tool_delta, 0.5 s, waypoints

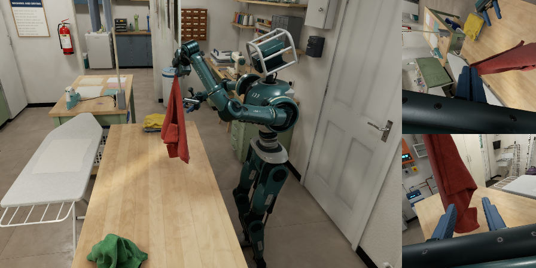R -88 627 1533, -42 7 -90, -91 0 42, 45. L -105 338 1307, -32 64 70, 24 77 -60, 2. Base. Camera 1790, 1 46 89, 100 -2 0

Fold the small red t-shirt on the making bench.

L500500500500500500498 B500500500
